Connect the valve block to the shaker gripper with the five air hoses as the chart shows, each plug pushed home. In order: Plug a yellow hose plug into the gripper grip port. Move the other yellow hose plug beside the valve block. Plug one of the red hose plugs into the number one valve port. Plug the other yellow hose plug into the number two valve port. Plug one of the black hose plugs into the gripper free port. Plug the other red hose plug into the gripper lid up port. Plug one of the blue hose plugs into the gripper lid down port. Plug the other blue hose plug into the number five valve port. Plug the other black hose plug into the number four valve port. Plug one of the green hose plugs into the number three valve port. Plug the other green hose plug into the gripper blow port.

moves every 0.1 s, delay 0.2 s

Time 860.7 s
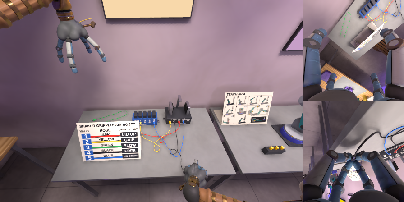C544 R576725329540568562500432574008t500481677i517500677m498509674r487499675e640646246 L411575411500600500600500503196t500610679i610500679m500390679r390500679e368533320

R486499503499490500500
R486499502499490500500
R486499502499489499500i480490487m501493497r516498490e501499501
R486499502499489499500e498502493
R486499503499490499500
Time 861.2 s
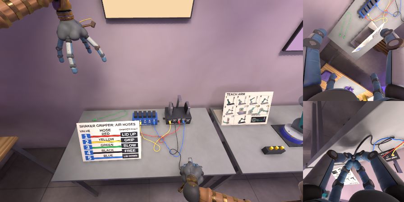C544 R568725332528569566485435574008t500482677i517500677m499509673r488500675e640645248 L411575411500600500600500503196t500610679i610500679m500390679r390500679e368533320

R486499503499490499500
R486500504499490499500e500500502
R486499504500490500500e496503492
R486499503500491500500
R487499503500492500500m501494497r515497490
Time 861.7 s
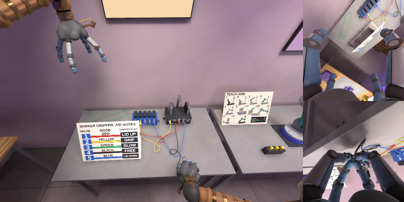C544 R559725334516570569467437571008t500481677i517500677m499509674r488500675e640646246 L411575411500600500600500503196t500610679i610500679m500390679r390500679e368533320

R488499504500493501500
R487500504500493501500e498502500
R487501504500492500500e494506493
R487500505500492500500
R487499505500493500500i479491486m502494497r515496490
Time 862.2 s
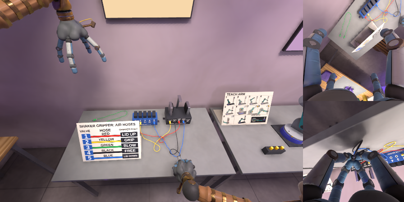C544 R552725337506570571458437566009t500481677i517500677m499510674r488499675e639646248 L411575411500600500600500503196t500610679i610500679m500390679r390500679e368533320

R487499505500493501500
R487500505500492501500e498502502
R487499505501492500500e495505495
R488498505501493500500
R490499504500494500500
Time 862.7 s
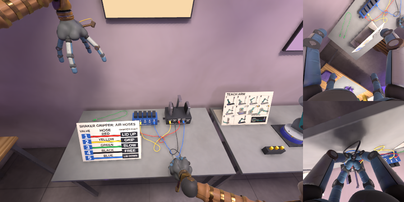C544 R544725340496571571449438559009t500481677i517500677m499509674r488499675e638648249 L411575411500600500600500503196t500610679i610500679m500390679r390500679e368533320

R493500502500495501500
R497499501
Rm502495498r514496491
R501499499500500500500
hold
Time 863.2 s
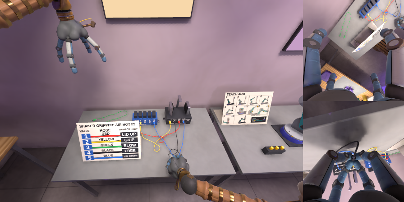C544 R539725342489570570444437554009t500481677i517500677m499509674r488499675e638648250 L411575411500600500600500503196t500610679i610500679m500390679r390500679e368533320

hold
R497500501t500514492i485494491m503501501r507495495
R494500502500499500500m503502501r507495496
R490500504t500516490
R488499505500499501500i485493491m501498499r505498497e488510498
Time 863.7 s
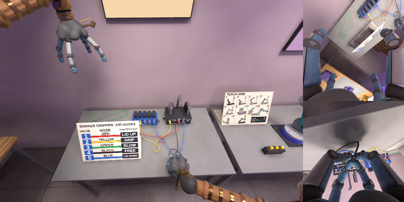C544 R538725343489570570444437554009t500481677i517500677m500510674r488499675e637648251 L411575411500600500600500503196t500610679i610500679m500390679r390500679e368533320

R487499505500498501500t500510494i486497492m500492496r506501497e486512491
R487498506500498501500t500502499i493503496m499486492r509503494
R487498506500498501500i492507496m498488493
R487498506500498501500
R488499506501498501500i492506495m498487492r508502495
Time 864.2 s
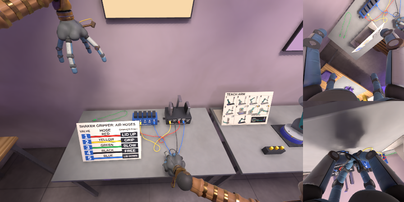C544 R532725346486570570443437552006t500489673i512493674m502515677r489498674e632653249 L411575411500600500600500503196t500610679i610500679m500390679r390500679e368533320

R488499506501498501500
R488498505500498501500e487510499
R488499504500498501500t500503499i491506495r509502495e484512492
R487499505500498501500
R488499506500498501500m498486492
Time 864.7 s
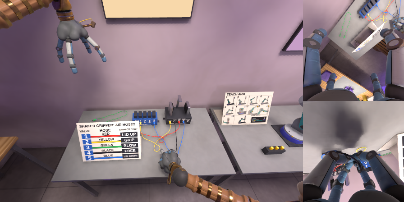C544 R524725350482570569442436550006t500489673i512494674m502515677r490498674e627657251 L411575411500600500600500503196t500610679i610500679m500390679r390500679e368533320

R489499508500498502500
R490499509
R490498510501498502500e487508499
R490498511501498502500e483510494
R491499511500498502500
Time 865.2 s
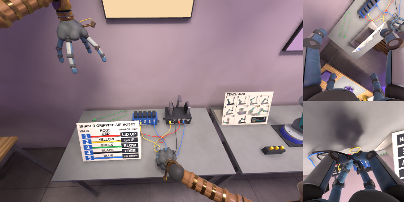C544 R517724355478569569442434548006t500489674i512495674m502515677r489499674e620662251 L411575411500600500600500503196t500610679i610500679m500390679r390500679e369533320

R491498510500498502500
R492498511500498502500
R493499511500498501500
R494498512500498501500e487507500
R494497512501498502500e483509495
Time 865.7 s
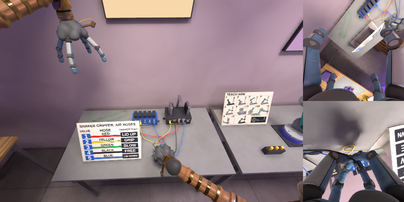C544 R512724361473569568442432546006t500489674i512495674m502515677r489499674e615664252 L411575411500600500600500503196t500610679i610500679m500390679r390500679e369533320

R493497511501499502500
R494498510500500502500
R494498511500500502500
R495499512501500502500
R495499513501500502500e482508499
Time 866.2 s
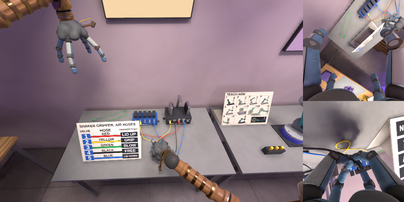C544 R508723368470568567443431544006t500489674i512495674m502515677r489499674e607668253 L411575411500600500600500503196t500610679i610500679m500390679r390500679e369533320

R496499514e477510495
R497498514501500502500
R496497513501500502500
R497497513500501502500
R498497513
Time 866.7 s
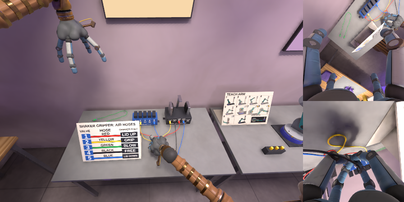C544 R505723376468566568445428543006t500489674i512495674m502515677r489499674e600671252 L411575411500600500600500503196t500610679i610500679m500390679r390500679e369533320

R498497510501500501500
R500498507501500501500e488504499
hold
hold
R501499499
